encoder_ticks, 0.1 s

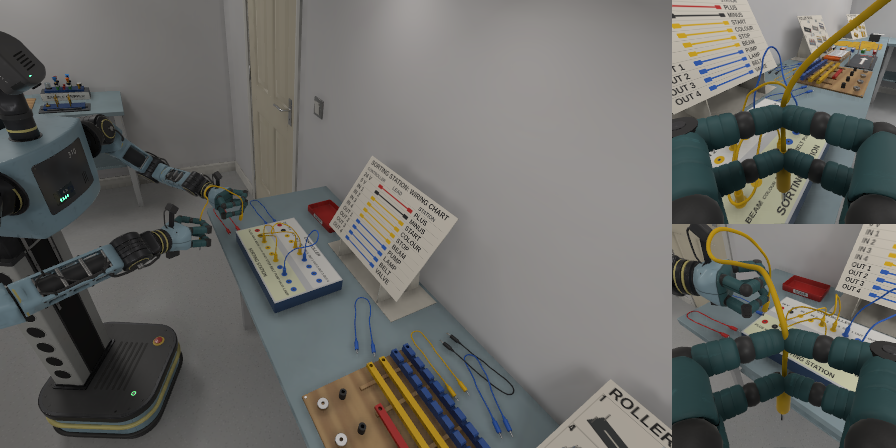R joints 64 69 -72 121 114 -19 50, 500 -76 261, 45 85 -27, 89 -45 5, 0, tips 19 -6 109, 19 6 109, -19 6 108, -19 -6 109. L joints 13 39 -31 119 8 -23 122, 570 96 214, 86 -50 -7, -50 -86 0, 0, tips 19 4 109, 19 -6 109, -19 -7 108, -19 6 108. Torso joints 693. Base. Camera 805 -862 862, 6 81 -58, 100 -1 9
2773,2828,1228,3425,3346,1837,2611,0,19,-6,109,19,6,109,-19,6,108,-19,-6,109,2201,2488,1695,3399,2141,1788,3438,0,19,4,109,19,-6,109,-19,-7,108,-19,6,108,693,0,0,2048

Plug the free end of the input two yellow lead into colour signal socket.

2905,2715,1125,3418,2929,1866,3051,1,19,5,100,19,-9,95,-19,-9,95,-19,9,96,2210,2630,1713,3337,2246,1919,3457,0,19,-3,104,19,4,101,-19,1,102,-19,-2,101,693,0,0,2048
